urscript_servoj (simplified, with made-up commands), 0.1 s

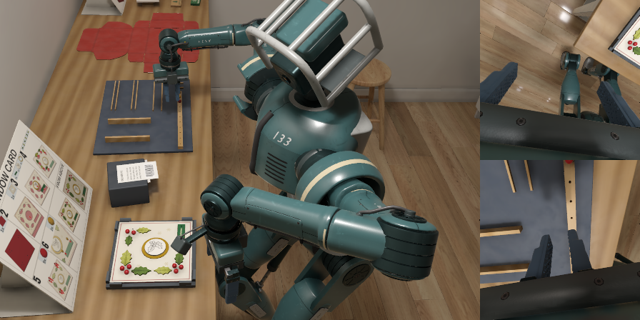R joints 95 116 -99 105 -93 87 -95, 221 -590 104, -1 1 -100, -99 11 1, 23. L joints -18 124 33 129 -58 79 -130, 323 263 259, 0 0 -100, 0 -100 0, 110. Torso joints 372. Base. Camera 527 853 1084, -28 -71 -65, -94 33 4
right: servoj([1.6656, 2.0269, -1.7343, 1.8317, -1.6220, 1.5132, -1.6543])
right: rq_move(202)
left: servoj([-0.3111, 2.1613, 0.5760, 2.2460, -1.0083, 1.3736, -2.2612])
left: rq_move(0)
set_torso([0.372])
set_base([0.000, 0.000, 0.0000])

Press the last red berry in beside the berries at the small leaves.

right: servoj([1.6720, 2.0494, -1.7545, 1.6424, -1.6228, 1.4840, -1.7772])
left: servoj([-0.3118, 2.1627, 0.5765, 2.2453, -1.0081, 1.3734, -2.2613])
